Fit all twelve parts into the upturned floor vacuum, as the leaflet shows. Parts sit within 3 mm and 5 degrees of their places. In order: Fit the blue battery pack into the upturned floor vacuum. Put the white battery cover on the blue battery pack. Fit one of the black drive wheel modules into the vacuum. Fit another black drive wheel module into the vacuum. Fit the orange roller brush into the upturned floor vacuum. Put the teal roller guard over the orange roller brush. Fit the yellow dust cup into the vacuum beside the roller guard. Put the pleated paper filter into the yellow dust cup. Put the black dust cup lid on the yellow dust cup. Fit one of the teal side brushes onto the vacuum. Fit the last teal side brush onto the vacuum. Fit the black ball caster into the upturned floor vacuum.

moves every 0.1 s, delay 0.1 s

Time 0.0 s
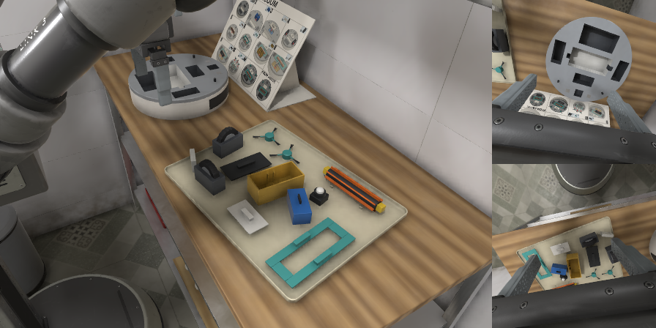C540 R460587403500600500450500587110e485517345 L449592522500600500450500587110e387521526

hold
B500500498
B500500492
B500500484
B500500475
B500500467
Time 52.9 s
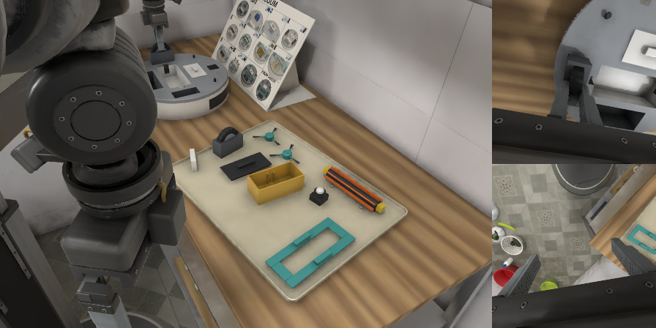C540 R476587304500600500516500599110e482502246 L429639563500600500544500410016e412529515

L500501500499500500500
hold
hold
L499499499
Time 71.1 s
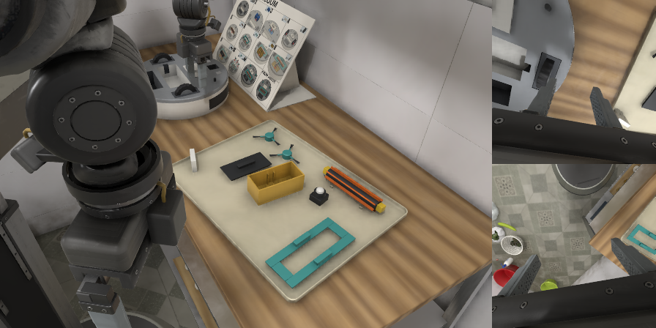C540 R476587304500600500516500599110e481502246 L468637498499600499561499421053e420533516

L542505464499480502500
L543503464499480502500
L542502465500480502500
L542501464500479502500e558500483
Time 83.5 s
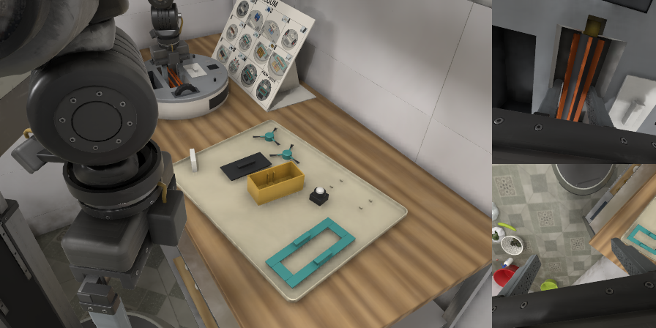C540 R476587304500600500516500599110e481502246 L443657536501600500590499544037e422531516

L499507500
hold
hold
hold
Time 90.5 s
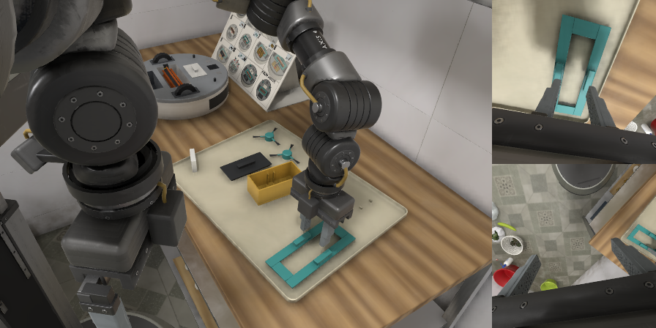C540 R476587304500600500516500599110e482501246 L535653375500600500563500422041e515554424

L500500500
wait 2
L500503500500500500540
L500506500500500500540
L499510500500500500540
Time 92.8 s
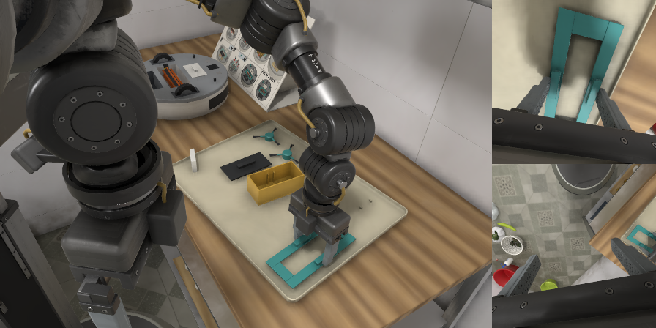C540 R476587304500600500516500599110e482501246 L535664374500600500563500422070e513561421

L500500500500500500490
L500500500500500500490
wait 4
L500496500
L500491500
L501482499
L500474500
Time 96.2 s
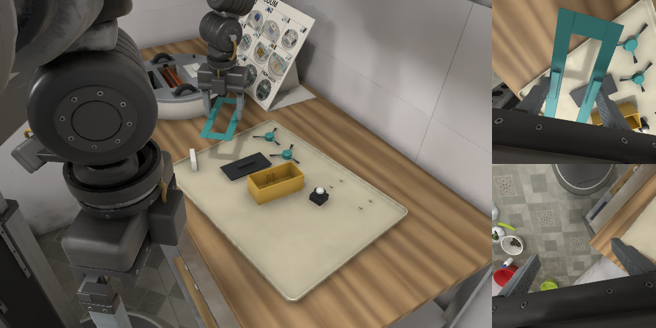C540 R476587304500600500516500599110e482501246 L485638462500600499599500484070e460537508

L469497553500488500500
L469498552500488500500
L470498551500488500500e449484507
L471499551500487500500
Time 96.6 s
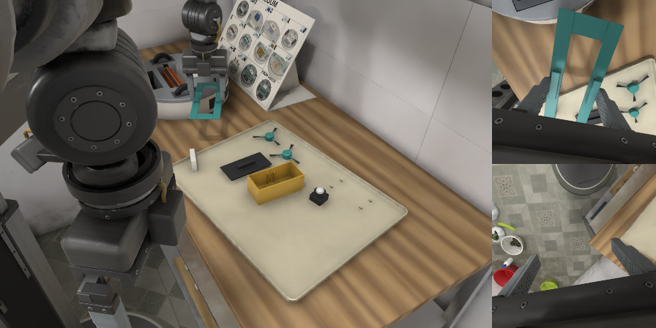C540 R476587304500600500516500599110e482501246 L474638482500600499600500500070e438529515

L472498551501487500500
L472498552501487500500e462487500
L470498553500488500500
L470498552500488500500
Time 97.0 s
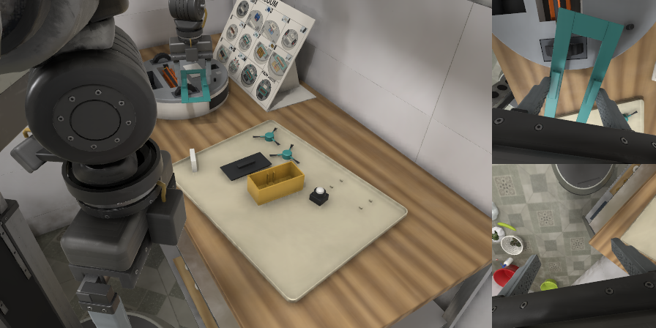C540 R476587304500600500516500599110e482501246 L464637499500600500599500515070e422524515

L469499552500488500500
L471499549501488500500
L473499545501489500500
L476500538501491500500
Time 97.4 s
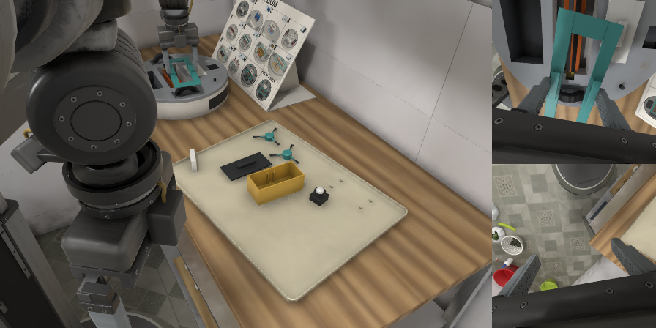C540 R476587304500600500516500599110e482501246 L452637522500600499595500533070e412520515

L483504530500493500500e494503499
L487509522500494500500
L493515514
L496519507
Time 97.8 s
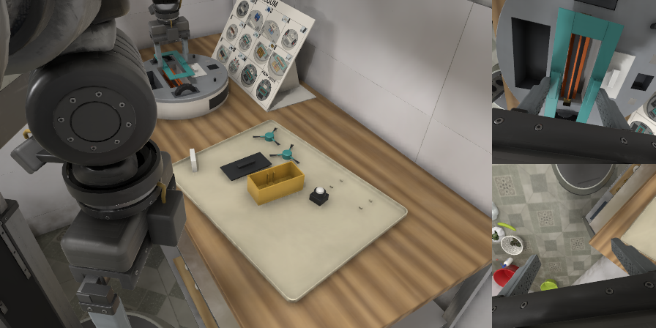C540 R476587304500600500516500599110e482502246 L444638534500600499591500542070e409521514

L499518502
L499512500
L499505499
hold
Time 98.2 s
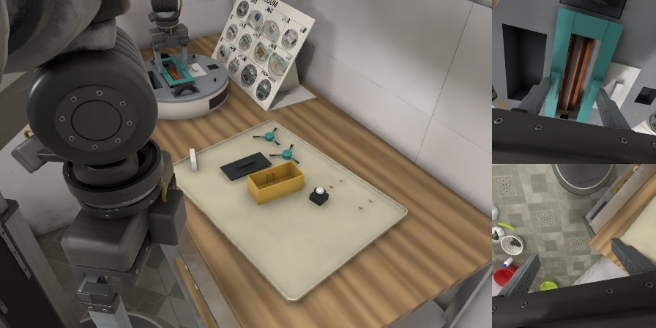C540 R476587304500600500516500599110e482502246 L443644536500600500590500543070e413524515

L500500499
hold
hold
L500500501500499500500
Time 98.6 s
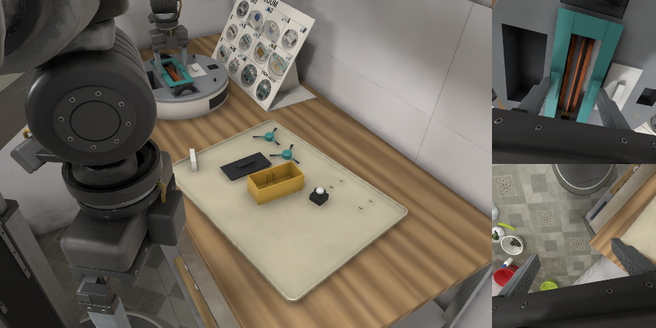C540 R476587304500600500516500599110e482502246 L443645536500600500590500543070e413524515

L499500501
L498501500
L498502500
L499504500
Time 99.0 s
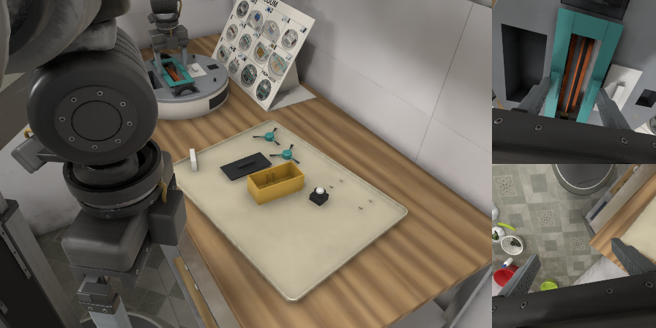C540 R476587304500600500516500599110e482502246 L443645536500600500590500544070e413524515

L500505500
L500505499
L500505499
L500506499
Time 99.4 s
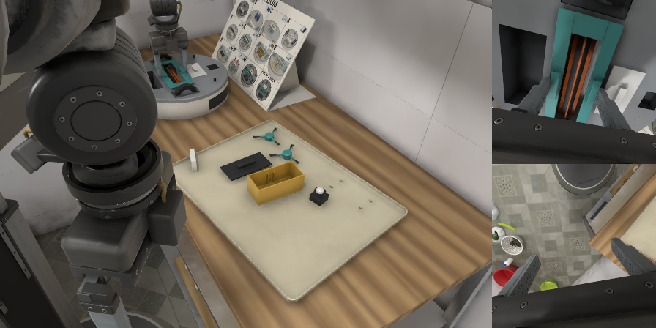C540 R476587304500600500516500599110e482502246 L442647536500600500590500544070e414525515

L500506500
L500505500
L500507499
hold
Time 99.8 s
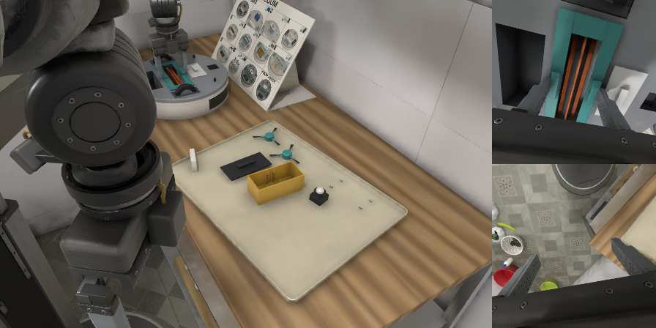C540 R476587304500600500516500599110e482502246 L443648536500600500590500544070e415526515

hold
hold
L499505499
L499502499
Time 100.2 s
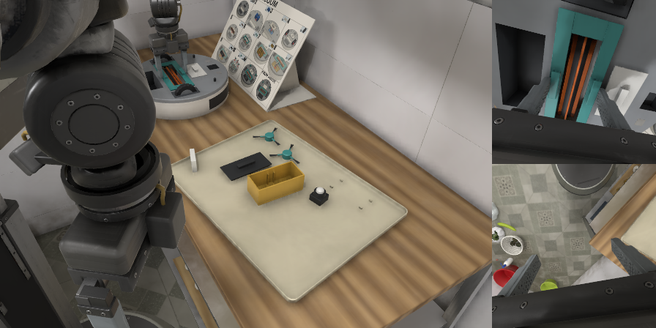C540 R476587304500600500516500599110e482502246 L443648536500600500590500544070e416526515

L499499499
L499497499
hold
hold
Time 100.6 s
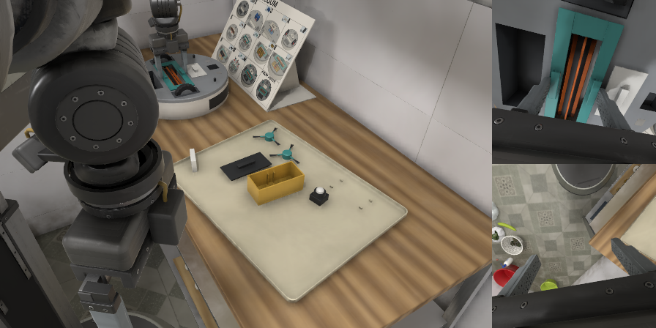C540 R476587304500600500516500599110e482502246 L443648536500600500590500544070e415526515

hold
L499497499500499500514
L499497499500499500509
hold
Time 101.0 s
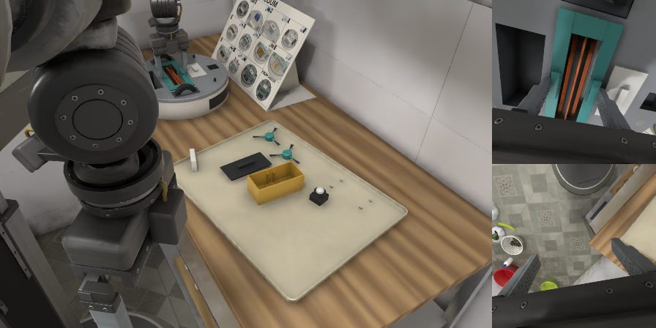C540 R476587304500600500516500599110e482501246 L443648536500600500590500544070e415526515

L500498499
hold
hold
hold
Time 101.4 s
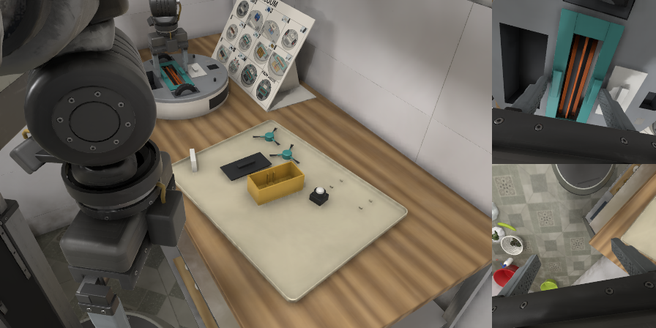C540 R476587304500600500516500599110e482502246 L442647536500600500589500545079e414525515

hold
L500496500
L500491500
L499482500
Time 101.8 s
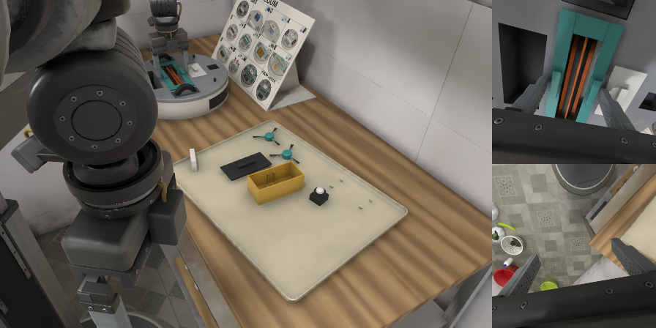C540 R476587304500600500516500599110e482502246 L442647536500600500589500545079e414525515

L500476498500501500500
L503473494500503500500e483487497
L508476487500506500500
L516483478500509500500
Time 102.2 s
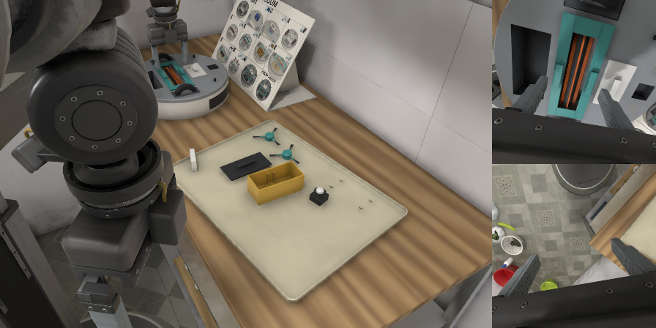C540 R476587304500600500516500599110e482502246 L443639535500600500590500543079e409521514

L521492470500512500500
L527498462500515500500
L531500456499518500500
L533501451499519500500
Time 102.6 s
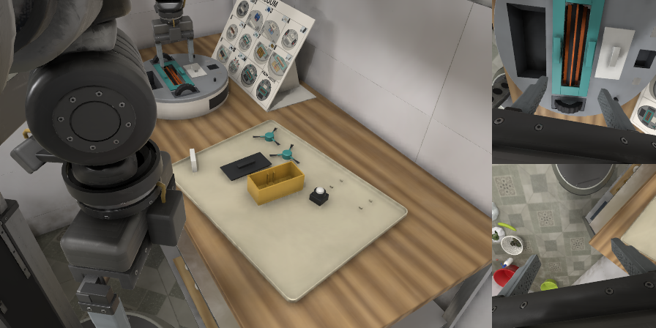C540 R476587304500600500516500599110e482501246 L450635525500600500595500530079e410519514

L534502448500520500500
L533503448500520500500e530514503
L533503449500520500500
L534502450500520500500
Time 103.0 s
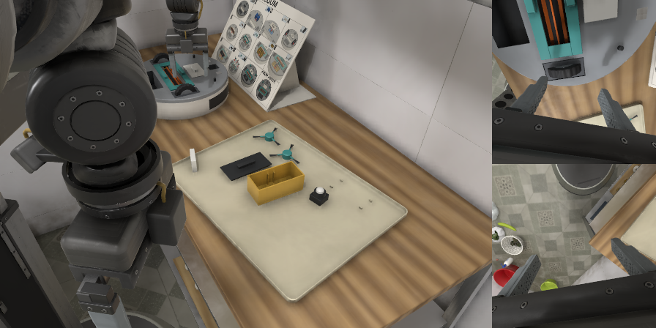C540 R476587304500600500516500599110e482501246 L462635506500600500600500504079e420522515

L534501449500520500500
L534500449500519500500
L534500449500519500500
L535500450500520500500
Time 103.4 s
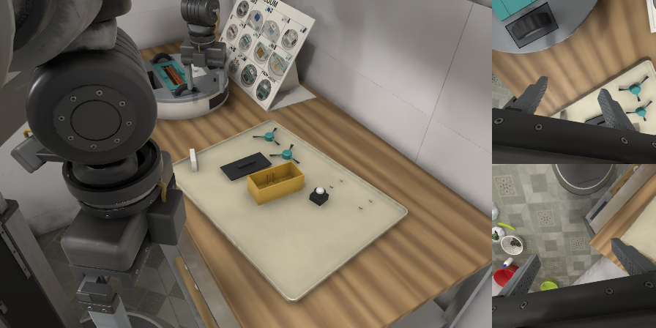C540 R476587304500600500516500599110e482501246 L475636486500600500598500478079e436528515

L535500450500520500500
L535499450499520500500
L536499448499520500500
L533500449500520500500
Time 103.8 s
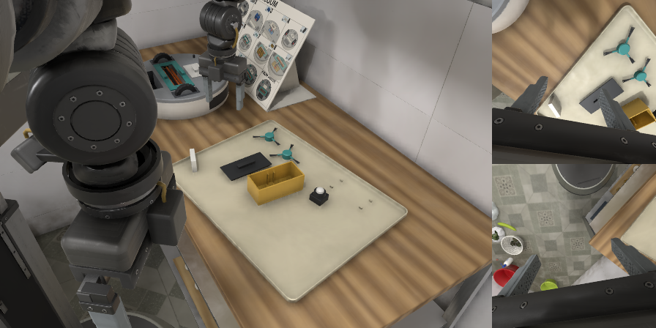C540 R476587304500600500516500599110e482501246 L489636467501600500588499453079e457536509

L533501448500520500500e558513467
L531500448500520500500
L531500449500520500500
L531500450500519500500
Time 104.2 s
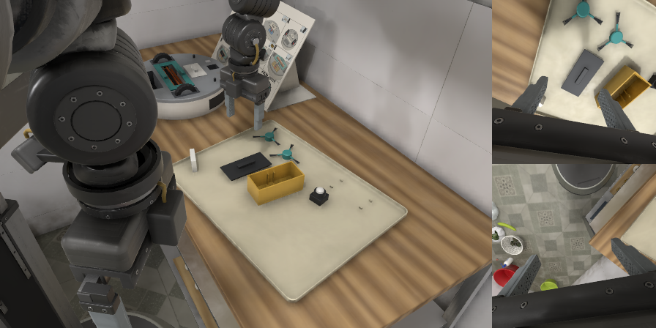C540 R476587304500600500516500599110e482502246 L501636447500600499573499431079e478541498

L532501451500518500500
L530503456500516500500
L525507464500514500500
L517516475500511500500
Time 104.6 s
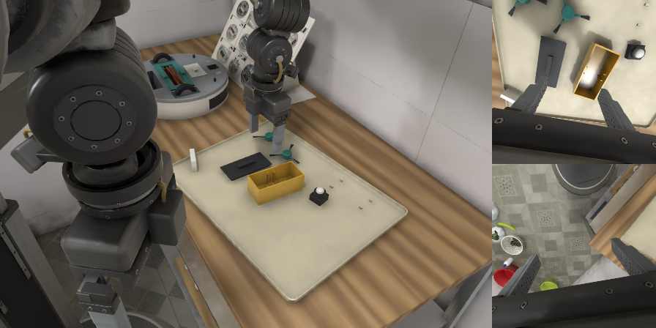C540 R476587304500600500516500599110e482501246 L513636429500600499554500416079e495545482

L511523483500507499500
L505527492500504499500
L503526496
L501521499
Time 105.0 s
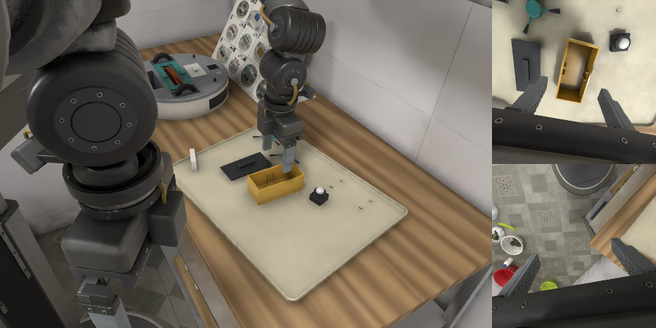C540 R476587304500600500516500599110e482502246 L518644421500600500545500410079e500550473

L500514499
L500506500
hold
hold
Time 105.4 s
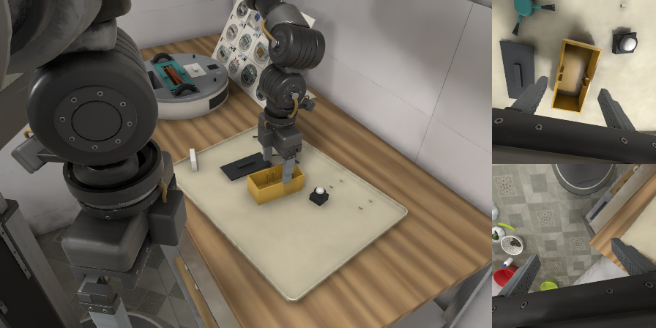C540 R476587304500600500516500599110e482502246 L519650421500600500544500410079e500554472

hold
L500500500
L500502500
L500505499
L500509500
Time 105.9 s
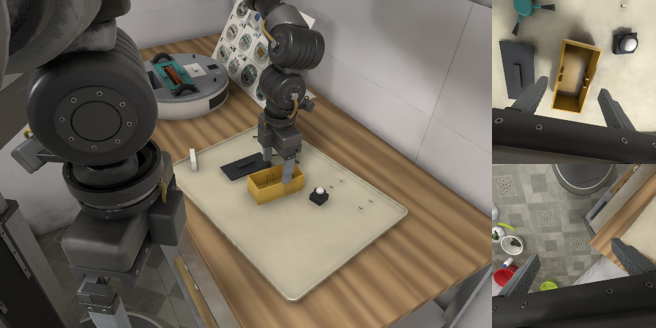C540 R476587304500600500516500599110e482502246 L519650421500600499544499410079e500554472

L500514500e501504495
L500515501
L500512500501500500500
L500507500
